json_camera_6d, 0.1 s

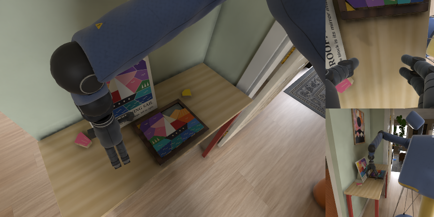R -167 137 570, -5 60 80, 47 72 -51, 89, tips 0 -56 176, 15 55 178, -15 55 178. Base. Camera 629, 7 -60 -80
{"arm": {"position": [-0.167, 0.137, 0.570], "rotation": [0.880, -0.353, 0.316, 0.472, 0.719, -0.511], "gripper": 0.089, "thumb": [0.000, -0.056, 0.176], "index": [0.015, 0.055, 0.178], "middle": [-0.015, 0.055, 0.178]}, "base": [0.000, 0.000, 0.000]}

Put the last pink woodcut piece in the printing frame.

{"arm": {"position": [-0.196, 0.152, 0.557], "rotation": [0.940, -0.243, 0.238, 0.337, 0.761, -0.555], "gripper": 0.089, "thumb": [0.000, -0.056, 0.176], "index": [0.015, 0.055, 0.178], "middle": [-0.015, 0.056, 0.178]}, "base": [0.000, 0.000, 0.000]}
